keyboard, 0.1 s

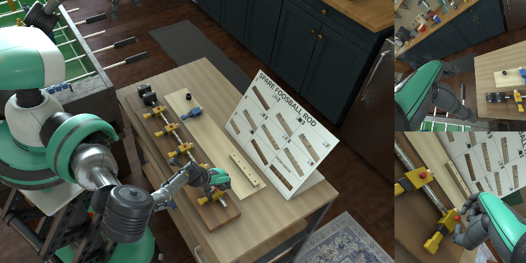R 71 1038 593, 19 97 -18, 71 -1 70, 12, tips 18 28 106, 18 66 108, 6 43 74, -10 40 66, -22 39 60. L -254 620 1083, 0 100 0, -60 0 -80, 96, tips 15 12 123, 21 -106 124, 4 -106 125, -13 -107 122, -28 -104 102. Base. Camera 1890, 0 77 64, 100 0 0

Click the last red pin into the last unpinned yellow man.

R> a1 f2 w1 x1
